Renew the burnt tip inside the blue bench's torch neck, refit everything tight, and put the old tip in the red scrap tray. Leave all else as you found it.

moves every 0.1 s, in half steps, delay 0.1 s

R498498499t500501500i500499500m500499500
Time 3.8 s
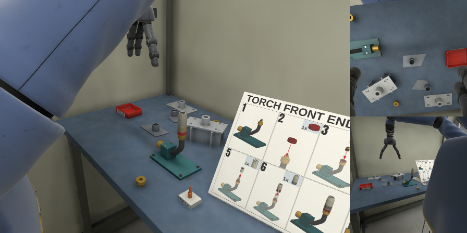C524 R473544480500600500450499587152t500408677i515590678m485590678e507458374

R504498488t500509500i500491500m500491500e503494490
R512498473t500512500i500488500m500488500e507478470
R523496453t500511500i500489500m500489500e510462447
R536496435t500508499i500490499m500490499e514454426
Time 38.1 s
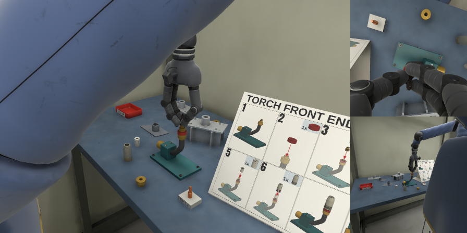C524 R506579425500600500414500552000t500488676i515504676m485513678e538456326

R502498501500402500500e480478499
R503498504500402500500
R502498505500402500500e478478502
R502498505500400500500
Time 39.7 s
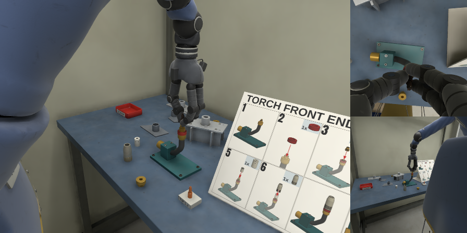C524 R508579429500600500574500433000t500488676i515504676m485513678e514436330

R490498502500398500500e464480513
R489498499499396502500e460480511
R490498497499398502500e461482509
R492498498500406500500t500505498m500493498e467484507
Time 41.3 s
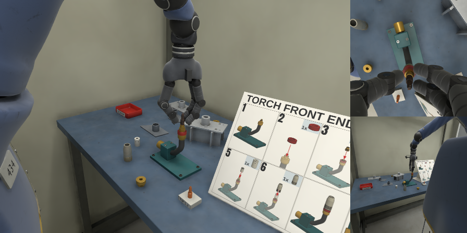C524 R506578429500600500597500525015t500481676i515517678m485519678e503430332

R504498502501602498500e542524493
R502498501500600500500
R501498498500600500500
R502498496498600499500e535524494
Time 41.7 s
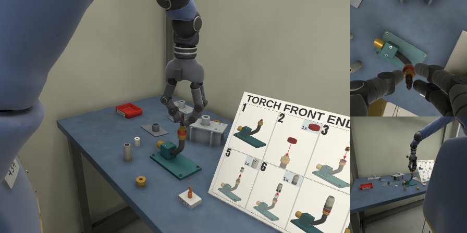C524 R508578429500600500583500444015t500481676i515518678m485518678e514436329

R500500496498602499500
R499498497499600497500
R500498496499602497500e535524494
R498498495501600498500
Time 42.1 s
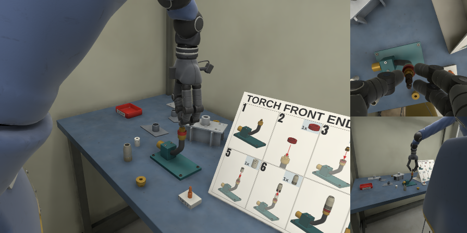C524 R509578428500600500521500402015t500481676i515518678m485518678e522441328

R496498495500596500500e531524494
R496498495500596500500
R496498495498598499500
R496500495498598499500e528524499
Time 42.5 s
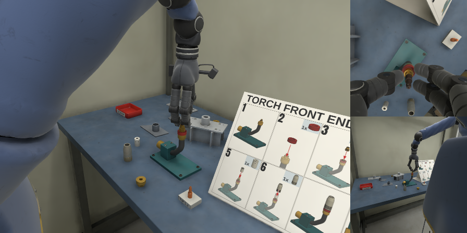C524 R508578427500600500459500409015t500481676i515518678m485518678e526445326

R495498497498596499500
R490498497501596498500
R492498498501598498500e523526499
R491498500500596500500e520522501
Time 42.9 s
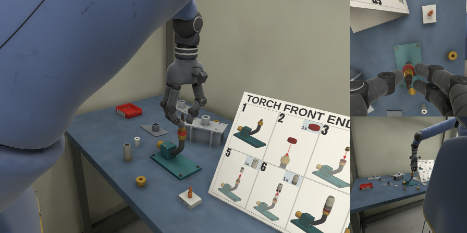C524 R508578426500600500408500460015t500481676i515518678m485518678e533450325

R490498502500596500500e520524504
R490498502500598500500e522526505
R493500501498596499500e522526505
R492498503500596500500
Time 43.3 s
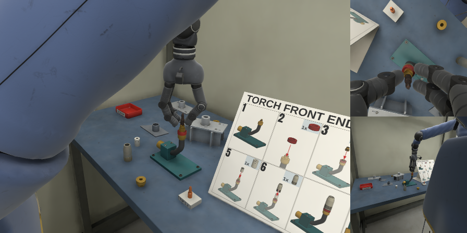C524 R506578426500600500405500531015t500481676i515518678m485518678e537454325

R491498504500596500500e520526506
R493498505500596500500e516522508
R494498508498596499500e517524511
R494498506500596500500e518526509
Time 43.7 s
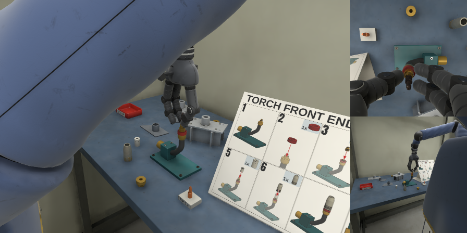C524 R505578426500600500449500586015t500481676i515518678m485518678e540459327

R496500507501598498500e519526508
R497498505501598498500e517524507
R497500505500584500500t500504500i500496500m500494499
R497498505500558500500
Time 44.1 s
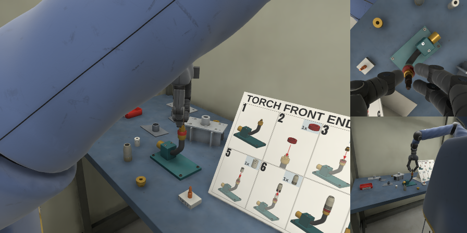C524 R505579427500600500520500598015t500481676i515518678m485518678e544464328

R498498504500534500500m500495500
R497498501500514500500t500504500i500496500m500496500
Rt500504500i500496500m500501500
Rt500499500i500496500
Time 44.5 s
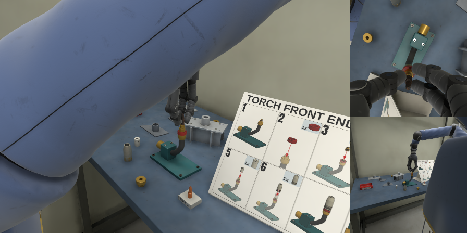C524 R505579428500600500548500588007t500485676i515514678m485514678e545467329

Ri500496500
R497498501498492499500i500496500
R496498500498476499500t500503499i500499499m500498499
R496498498500452500500t500508498i500498498m500495498e491488495
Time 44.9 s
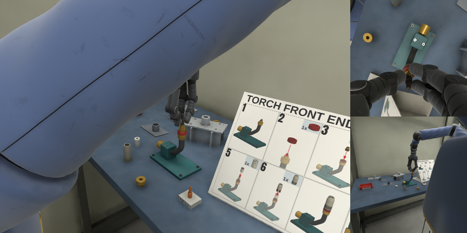C524 R505579428500600500546500589006t500484676i515509678m485515678e545467329

R496498495500426500500t500511496i500496497m500492497
R497498494500408500500e489480492
R498496495500400500500t500507497i500497499
R499496497500400500500e487478491
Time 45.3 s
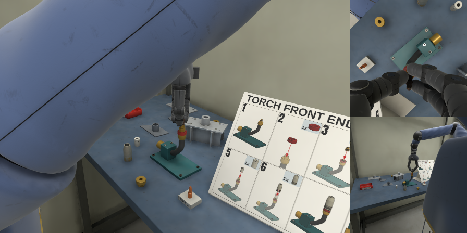C524 R505579427500600500498500600000t500488675i515506675m485514677e543463328

R501496498499400502500
R501496498499400502500e484478492
R503498499500404500500
R503496499500406500500e482478495
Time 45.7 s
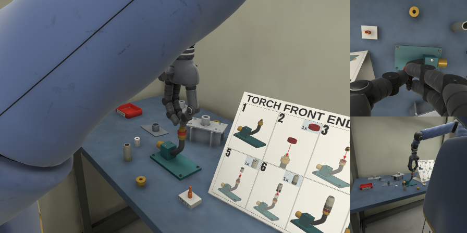C524 R506579426500600500430500571000t500488676i515504675m485513677e539458326

R502496501500406500500
R502498501500404500500e483480498
R501498503500406500500
R501496503500406500500e480480499
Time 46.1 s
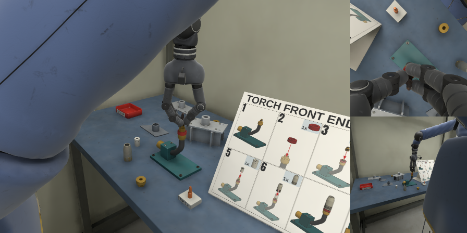C524 R507579425500600500400500508000t500488676i515504675m485513677e535453325

R502496505500402500500
R500498504500402500500e478478502
R499498506500402500500
R499498506500402500500e475478505
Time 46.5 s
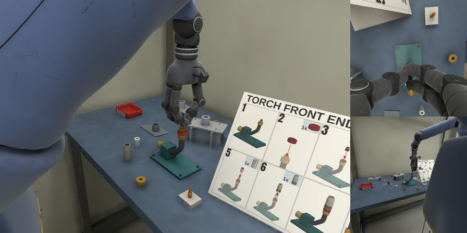C524 R508578426500600500420500440000t500488676i515504675m485513677e530448326

R496498507499402502500
R496496507499400502500e474478507
R494498506502402501500e471478507
R493498505502402501500e471478507
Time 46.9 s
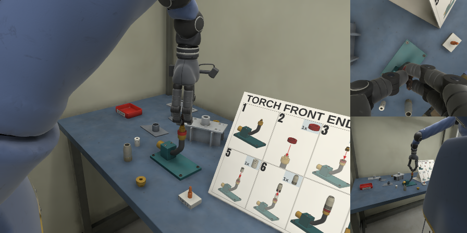C524 R509578427500600499481499402000t500488676i515504675m485513677e524443327

R493496505500400500500e472480510
R493498505500400500500e469482511
R491498504500400500500e468480510
R489496503499398502500e468480510
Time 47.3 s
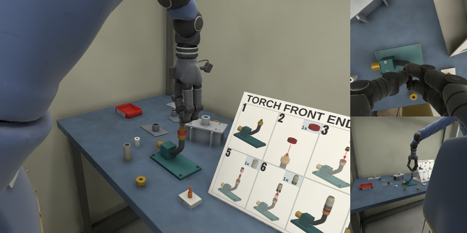C524 R509578429501600500552500415000t500488675i515504675m485513677e517438329

R490498502499396502500e467480512
R490498502500398500500e466480509
R491496500502396501500e464478508
R490498497499398502500e463480510
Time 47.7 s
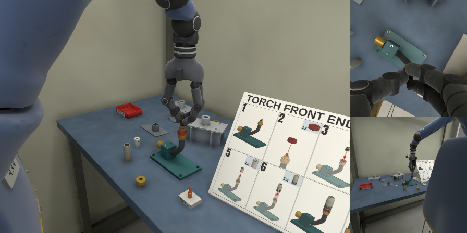C524 R507578429501600500597499475000t500488675i515504675m485514677e508433331

R490498497499400502500t500506498e463482510
R492498498500418500500t500503499m500497499
R495498497500444500500t500499500m500501500
R496498498500470500500t500498500i500502500m500502500
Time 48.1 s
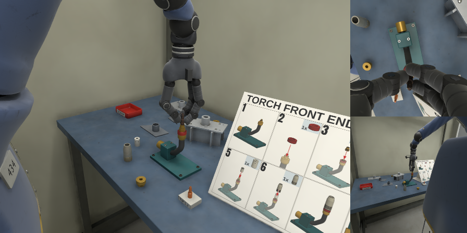C524 R506578429501600500590500544000t500489676i515504675m485514678e500428333

Rt500497500i500504500m500503500
R497498501500498500500t500496500i500505500m500503500
Rm500503500
R497498501500502500500i500505501m500499500
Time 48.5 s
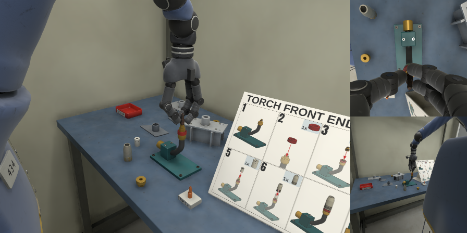C524 R506578428501600500583500556005t500485676i515507675m485517678e499428333

R499498502500530500500t500498500i500507502m500499500
R501498503500570500500t500498500i500507502m500499500
R503498504500594500500t500498501i500506502e540520496
R503498504500602500500t500498501m500501500
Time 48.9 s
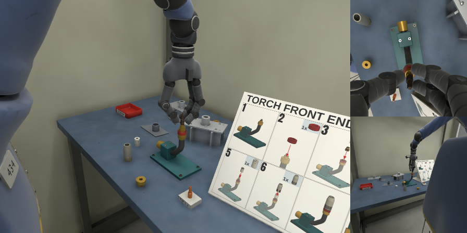C524 R506578429500600500594500535011t500483676i515514677m485517678e502429332

R504498502501602498500
R503498499499602497500e540526494
R503498499498602499500
R503498499500602500500e538524493
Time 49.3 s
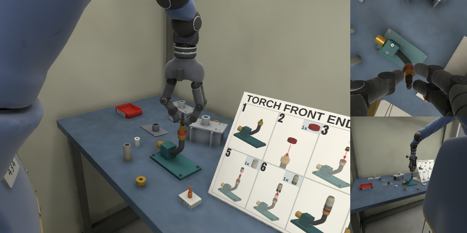C524 R507578429500600500592500461014t500481677i515517678m485518678e511434330

R502498496501600498500
R500498496499600497500
R499498497498600499500e535528494
R499500497500600500500
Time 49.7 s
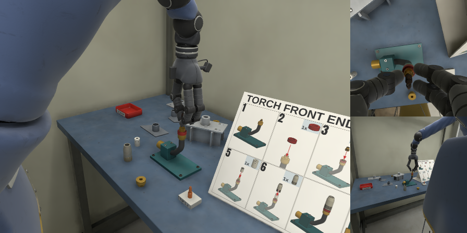C524 R508578428500600500539500408015t500481677i515517678m485518678e519439328

R497498496501600498500e533526493
R497498494498598499500
R494498494498596499500e529522497
R494500494500596500500e527524496
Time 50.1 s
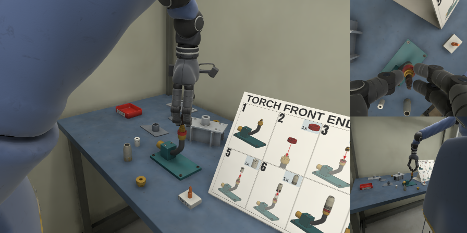C524 R509578427500600500467500406015t500481677i515517678m485518678e526444326

R495498497501596498500e527524496
R493498496499596497500
R492498498498596499500e524526501
R491498500500596500500e523524499
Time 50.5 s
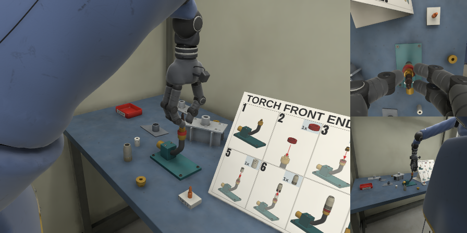C524 R508578426500600500412501452015t500481677i515517678m485518678e532449325

R491498500500598500500e525526500
R491498500500596500500e523526503
R492498503500596500500e522526505
R492498503500598500500
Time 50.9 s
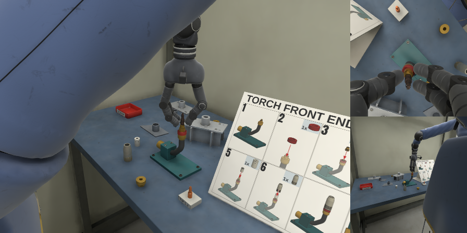C524 R507578425500600500402500522015t500481677i515517678m485518678e536454325

R492498503498598499500e519526508
R491500504498598499500
R492498507501596498500e516524508
R494498506501596498500e517522507
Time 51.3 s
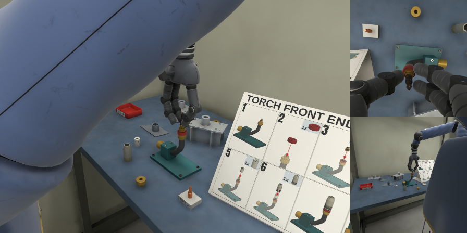C524 R506578426500600500441500581015t500481677i515517678m485518678e540459327

R496498507500596500500e517524507
R496498507500596500500e519526508
R496498507500594500500t500504500i500497500m500496500e517524507
R497498505500572500500t500505500i500496500
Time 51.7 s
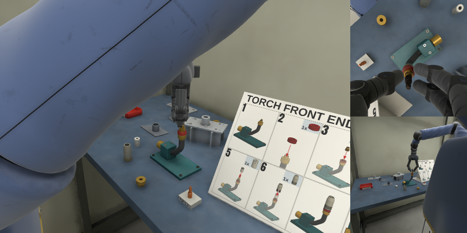C524 R505578427500600500510500599015t500481677i515517678m485518678e543464328

R498498504501548498500t500505500m500496500
R497498501501522498500t500505500i500496500m500496500
Rt500501500i500496500m500496500
Ri500496500m500501500
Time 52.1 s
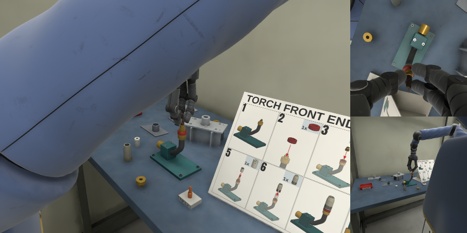C524 R505578428500600500547500588006t500486677i515513678m485515678e545466329

Rt500499500i500496501
R497500501500498500500i500496500m500500499
R497500501500484500500t500505498i500499499m500496499
R496498498498466499500t500509497i500497498m500493498
